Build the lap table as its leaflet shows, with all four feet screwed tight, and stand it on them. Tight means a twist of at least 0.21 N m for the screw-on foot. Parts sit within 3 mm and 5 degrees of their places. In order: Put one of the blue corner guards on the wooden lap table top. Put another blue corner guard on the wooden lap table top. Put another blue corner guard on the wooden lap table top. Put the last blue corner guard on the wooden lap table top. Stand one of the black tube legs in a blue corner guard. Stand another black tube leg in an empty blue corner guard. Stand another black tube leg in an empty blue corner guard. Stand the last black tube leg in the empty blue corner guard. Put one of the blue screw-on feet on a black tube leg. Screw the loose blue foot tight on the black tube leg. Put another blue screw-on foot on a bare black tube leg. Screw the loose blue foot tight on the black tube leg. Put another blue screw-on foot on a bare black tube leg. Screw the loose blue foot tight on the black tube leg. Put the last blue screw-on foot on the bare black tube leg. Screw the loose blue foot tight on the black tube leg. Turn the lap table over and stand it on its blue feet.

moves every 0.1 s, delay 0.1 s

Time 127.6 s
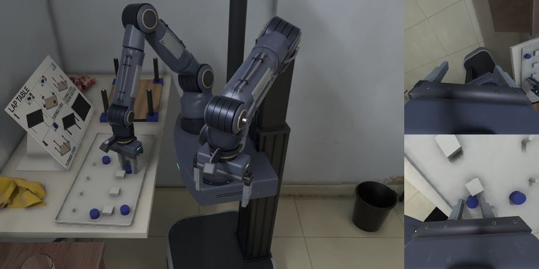C536 R436727507500600500413500549039e452604549 L513667414500600500411500545110e550594482

R500499501
hold
hold
hold
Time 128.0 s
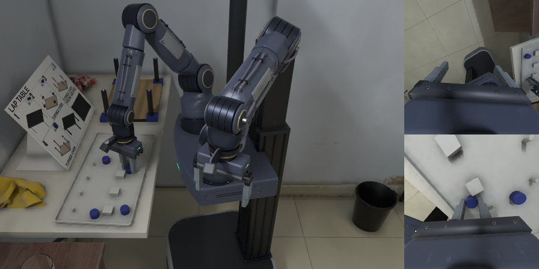C536 R436727507500600500413500549029e452604549 L513667414500600500411500545110e550594482

hold
R501483502
R501465504
R502446510
R502438516
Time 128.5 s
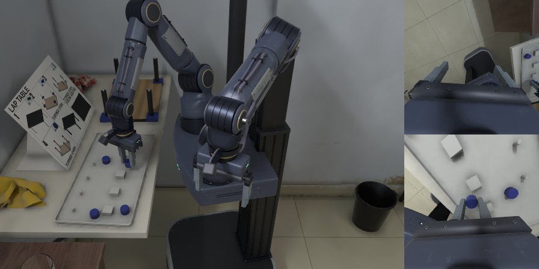C536 R436715508500600500413500549029e456599558 L513667414500600500411500545110e550594482

R502432518
R502432519500500500500
R502433518
R502431519
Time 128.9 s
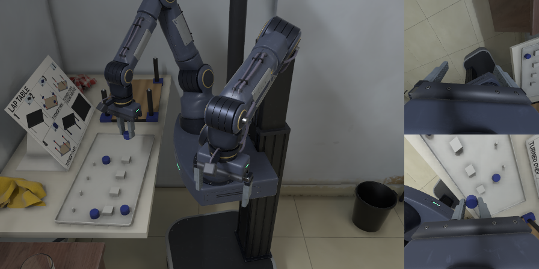C536 R437690515499600500413500549029e465592573 L513667414500600500411500545110e550594482

R503433518
R503435520501498500500
R503439530501491500500
R504447542500482500500
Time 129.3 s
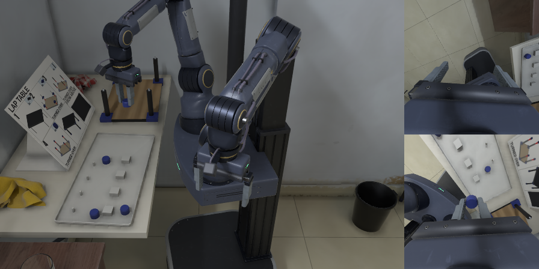C536 R438663522499600500412499547029e476590588 L513667414500600500411500545110e550594482

R505465554500472500500
R506482562501464500500
R507499566501460500500
R507510567501460500500
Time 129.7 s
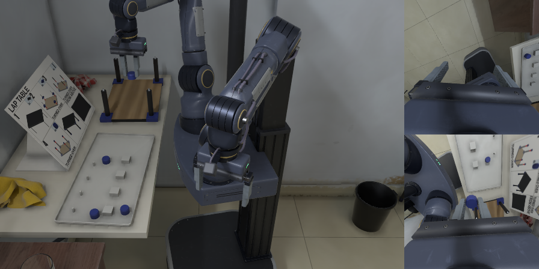C536 R441651544499600499400499507029e488592604 L513667414500600500411500545110e550594482

R506524566501464500500
R505533562501469500500e533518531
R504540559501473500500
R503543555501476500500
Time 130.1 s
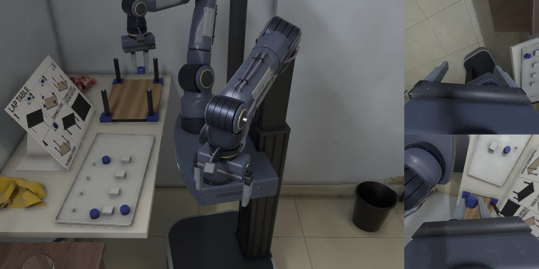C536 R445661571500600499409499459029e504598618 L513666414500600500411500545110e550594482

R503545550501478500500
R503543543501480500500
R503536531501486501500
R502528519500491501500
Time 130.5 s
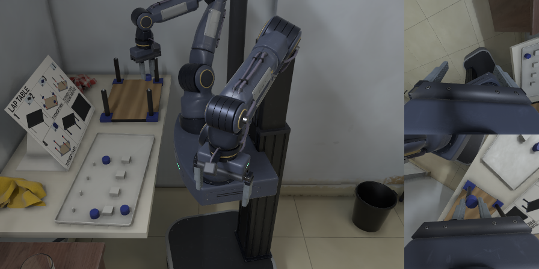C536 R447679590500600499425500434029e514604625 L513666415500600500411500545110e550594482

R501515508
hold
hold
hold
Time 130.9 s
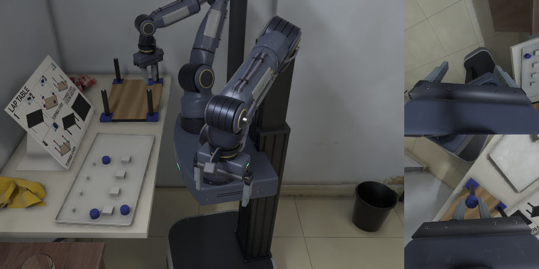C536 R448685593499600499428499430029e516605625 L513666415500600500411500545110e550594482

hold
hold
R499500499
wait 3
R496505502
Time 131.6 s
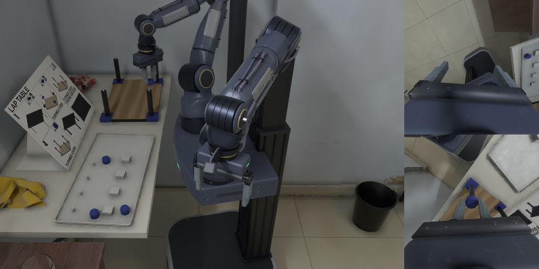C536 R448685593499600499428499430029e516605625 L513666415500600500411500545110e550594482

R493511504
R494513504
R497511503
R499506501
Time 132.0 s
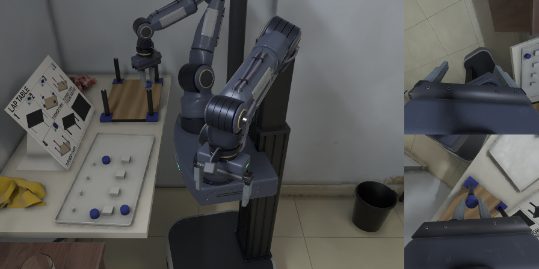C536 R445689595500600499428499430029e513603623 L513666415500600500411500545110e550594482

hold
hold
R501500500
R501500499
hold
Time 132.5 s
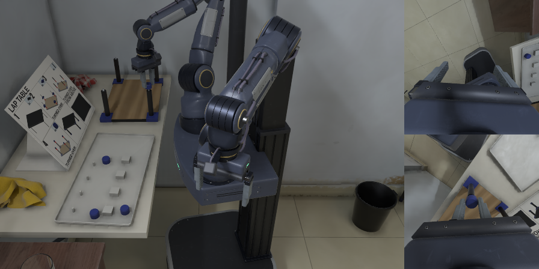C536 R445690595499600499428499430029e512603623 L513666415500600500411500545110e550594482

hold
R500500500
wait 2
R500502500
R500505500
R500506500
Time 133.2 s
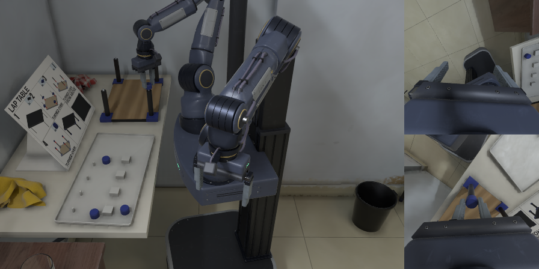C536 R446690594499600499428499430029e512602623 L513666415500600500411500545110e550594482

R500506500
R500506500500500500500
hold
hold
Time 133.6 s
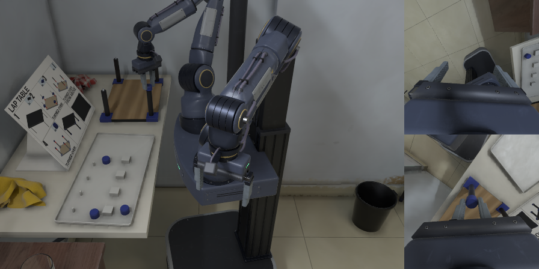C536 R446692595500600500428499430029e512602622 L513667415500600500411500545110e550594482

R499503499500524500500
R499503499500548500500
R499503500500561500500
R500503500500562500500e499494489
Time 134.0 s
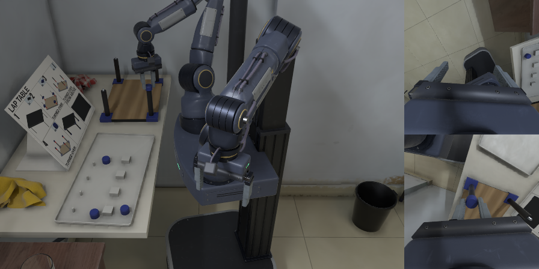C536 R446692594499600500406499465029e512600620 L513667415500600500411500545110e550594482

R500503500500563500500
R500503500500562500500
R500503500500562500500
R500503500499561500500
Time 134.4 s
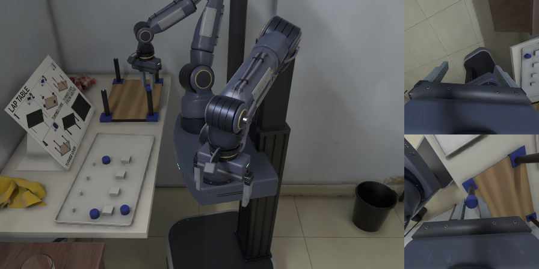C536 R445692594499600500414499550029e512598615 L513667415500600500411500545110e550594482

R500503500499561500500
R501503500500562500500
R501503499500561499500
R501503499499562499500
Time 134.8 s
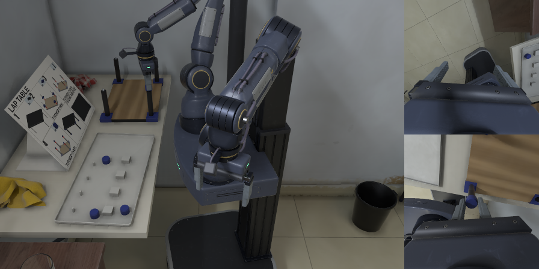C536 R445692594499600501482499598029e512596611 L513667415500600500411500545110e550594482

R501503499499562500500
R501503498499562500500
R501503498499562500500e498498495
R501504498499562500500
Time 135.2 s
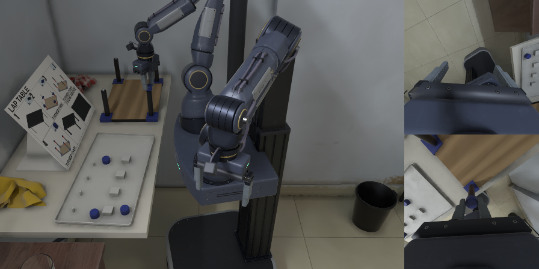C536 R445692595500600501563499578029e512594608 L513666415500600500411500545110e550594482

R501504498499562500500
R501504498499561500500
R501504497499562500500
R501504498499562500500
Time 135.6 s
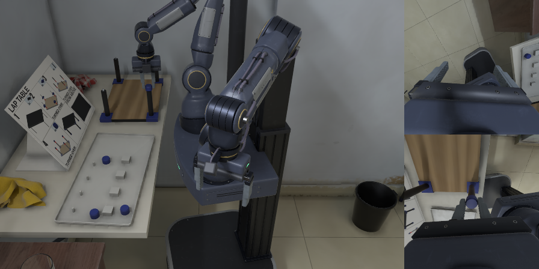C536 R445692595500600501600500502029e511593605 L513666415500600500411500545110e550594482

R501504498499562500500
R500503498499559500500
R500503498499546500500
R500503498499530500514
